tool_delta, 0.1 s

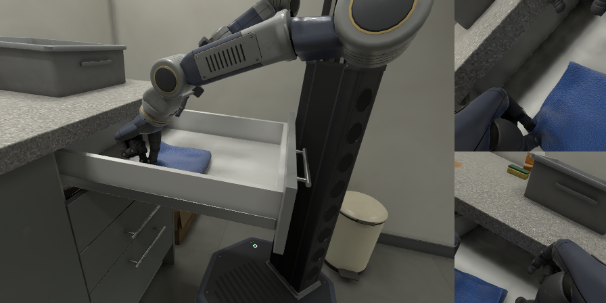R -152 187 671, -15 95 -28, -98 -11 15, 23, tips 15 21 125, 15 73 125, 6 43 74, -10 40 66, -22 39 60. L -169 274 503, 5 100 -3, 88 -5 -47, 0, tips 15 -37 125, 16 -53 126, 7 -45 63, -10 -42 56, -22 -42 51. Camera 1067, 3 41 91, 100 -7 0

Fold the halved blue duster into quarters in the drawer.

R500500500500500500501t500500500i500500500m500500500r500500500l501500500 L499499500500500500501t505458476i509542472m500501501r500500500l500500500
